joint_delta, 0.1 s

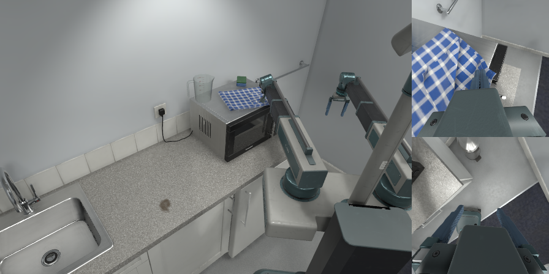R joints 0 149 193 0 -90 0, 794 -170 1166, 0 0 -100, 0 -100 0, 80. L joints 9 126 131 22 -58 -35, 837 220 1218, 58 -23 -78, -34 -94 2, 1. Torso joints 916. Camera -704 448 2107, 78 9 -62, 12 -99 0

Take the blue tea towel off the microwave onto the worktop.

L501500500501500506500
